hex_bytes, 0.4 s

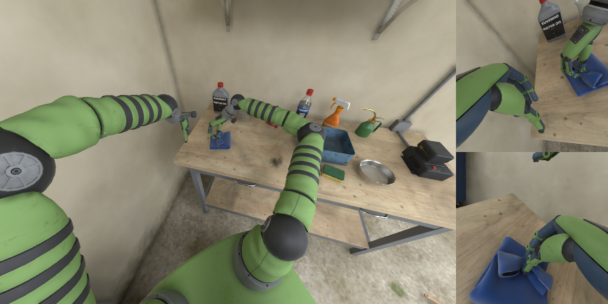R -62 625 688, -3 100 0, -100 -3 -3, 6, tips 15 31 146, 23 51 143, 6 52 144. L -205 498 558, 0 100 0, 13 0 -99, 41, tips 15 -13 147, 23 -69 144, 6 -69 144. Camera 669, 0 74 67, 100 0 0

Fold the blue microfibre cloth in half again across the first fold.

8007FD800800800801A937FF6E28048058F880C8018E180B802800800800800801A80800800800800800800800800800
